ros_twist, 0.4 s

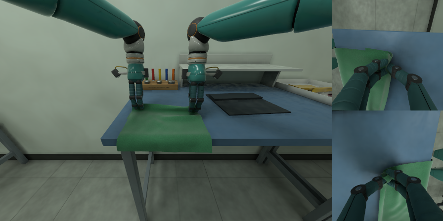R 560 -98 878, -17 0 -99, -99 -1 17, 0, tips 0 -8 145, 12 4 147, -12 5 146. L 586 105 877, -17 0 -99, 99 0 -17, 0, tips 0 7 147, 12 -6 147, -12 -5 148. Base. Head 0 29. Camera 199 0 1062, 88 0 -48, 0 -100 0

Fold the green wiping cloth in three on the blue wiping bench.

right_twist: {linear: {x: 0.021, y: 0.001, z: -0.002}, angular: {x: 0.00, y: -0.19, z: -0.01}}
right_gripper: {position: 0.000}
right_thumb: {thumb_x: 0.000, thumb_y: 0.000, thumb_z: 0.000}
right_index: {index_x: 0.000, index_y: 0.000, index_z: 0.000}
right_middle: {middle_x: 0.000, middle_y: 0.000, middle_z: 0.000}
left_twist: {linear: {x: 0.020, y: -0.002, z: 0.002}, angular: {x: 0.00, y: -0.19, z: 0.00}}
left_gripper: {position: 0.000}
left_thumb: {thumb_x: 0.000, thumb_y: 0.000, thumb_z: 0.000}
left_index: {index_x: 0.000, index_y: 0.000, index_z: 0.000}
left_middle: {middle_x: 0.000, middle_y: 0.000, middle_z: 0.000}
cmd_vel: {linear: {x: 0.000, y: 0.000}, angular: {z: 0.000}}
head: {pan: 0.00, tilt: 0.00}
